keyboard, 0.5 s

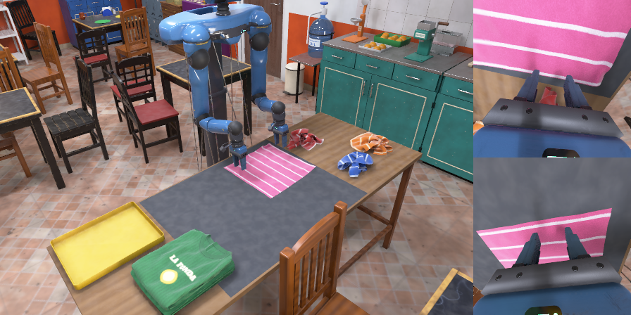R -20 1112 1573, 8 99 -10, -64 13 76, 50. L 221 1111 1788, 8 99 -10, -64 13 76, 50. Base. Camera 1981, -2 56 83, 100 3 0

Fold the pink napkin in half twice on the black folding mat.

R> d43 f10 s47 i5 j4 z6 L> d40 f11 s45 i5 j5 z6
